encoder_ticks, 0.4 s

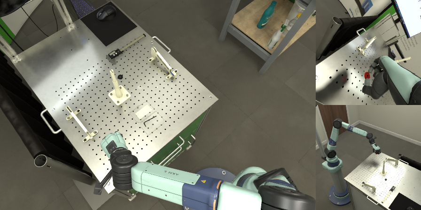R joints -73 28 -37 91 -25 43 49, 496 324 68, 6 -24 -97, 100 7 4, 10, tips 17 29 106, 18 63 107, 7 44 67, -10 41 59, -21 41 54. Camera 246 349 914, 31 -27 -91, -66 -76 1
1223,2366,1626,3086,1762,2543,2606,10,17,29,106,18,63,107,7,44,67,-10,41,59,-21,41,54

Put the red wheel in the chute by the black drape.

1320,2316,1677,3070,1874,2472,2553,8,17,30,105,18,60,106,7,44,67,-10,41,59,-21,41,54
